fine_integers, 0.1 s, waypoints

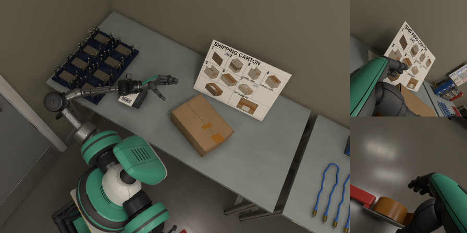R 191 -361 202, 0 13 -99, 0 -99 -13, 94, tips 15 -8 124, 21 101 125, 4 101 125, -12 102 121, -28 101 104. L 556 230 1019, 43 -90 -1, -90 -43 -1, 96, tips 15 12 123, 21 -106 124, 4 -106 125, -12 -107 121, -28 -105 102. Base. Camera 133 -267 2122, 30 30 -91, 82 -57 8
19098,-36062,20202,-30147,74,-4,9402,1457,-768,12407,2119,10125,12540,389,10144,12519,-1230,10222,12131,-2821,10078,10429,55630,23034,101911,15319,-9818,15275,9600,1549,1200,12271,2094,-10599,12410,366,-10648,12516,-1239,-10658,12128,-2848,-10473,10188,0,0,0

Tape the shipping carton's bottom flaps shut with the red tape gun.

19098,-36062,16002,-30148,87,2,9400,1452,-764,12407,2136,10079,12528,386,10127,12520,-1239,10215,12127,-2731,10067,10431,55627,23004,101785,15337,-9828,15281,9600,1571,1127,12345,2089,-10595,12415,351,-10644,12485,-1262,-10646,12120,-2853,-10476,10186,-24,-72,2
